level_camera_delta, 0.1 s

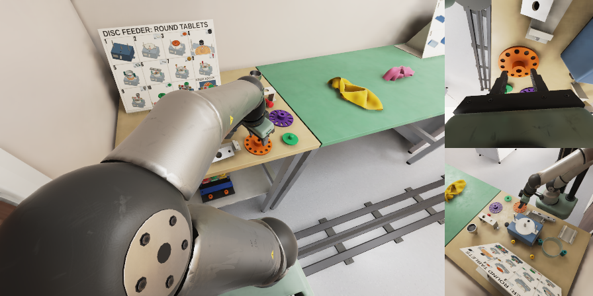R 123 441 392, 30 93 23, -62 0 79, 49. Base. Camera 486, 0 79 62, 100 0 0

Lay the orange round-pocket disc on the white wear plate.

R504515504500500500500
